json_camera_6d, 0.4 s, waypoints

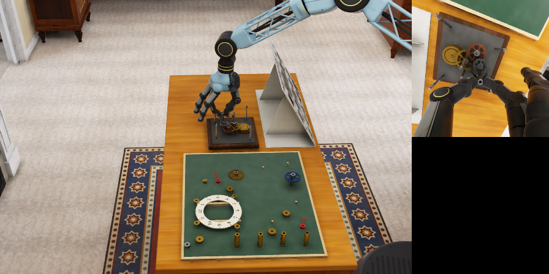R 64 -103 1950, -5 82 57, -96 11 -25, 9, tips 0 -18 176, 30 95 176, 0 15 178, -30 95 176. Camera 1205, -1 -79 -61
{"arm": {"position": [0.064, -0.103, 1.950], "rotation": [0.273, 0.556, -0.785, -0.961, 0.114, -0.252], "gripper": 0.009, "thumb": [0.000, -0.018, 0.176], "index": [0.030, 0.095, 0.176], "middle": [0.000, 0.015, 0.178], "ring": [-0.030, 0.095, 0.176]}}

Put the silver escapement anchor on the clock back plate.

{"arm": {"position": [0.064, -0.094, 1.956], "rotation": [0.273, 0.557, -0.785, -0.961, 0.115, -0.253], "gripper": 0.000, "thumb": [0.000, -0.012, 0.174], "index": [0.030, 0.094, 0.176], "middle": [0.000, 0.006, 0.175], "ring": [-0.030, 0.095, 0.176]}}
